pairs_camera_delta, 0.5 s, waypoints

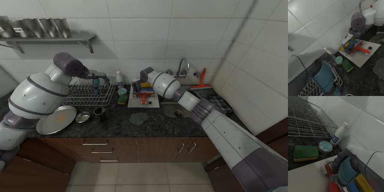R -63 -51 913, 0 74 67, -61 -53 59, 25, tips 22 35 153, 34 80 154, 9 81 154. L -276 -44 647, 0 74 67, -26 65 -72, 87, tips 22 -5 153, 30 -111 155, 6 -112 154. Base. Head 0 42. Camera 645, 0 -74 -67

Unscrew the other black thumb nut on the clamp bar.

R: position x=-2 y=+0 z=+0 rotation rx=-0.2 ry=+38.2 rz=+34.4 grip=+5 thumb thumb_x=+0 thumb_y=-2 thumb_z=+0 index index_x=-1 index_y=+3 index_z=+1 middle middle_x=+0 middle_y=+3 middle_z=+0 | L: position x=+0 y=+0 z=+1 grip=-1 thumb thumb_x=+0 thumb_y=+2 thumb_z=+0 index index_x=+0 index_y=+0 index_z=+0 middle middle_x=+0 middle_y=+1 middle_z=+0 | base forward=-1 left=+0 turn_left=+0.0
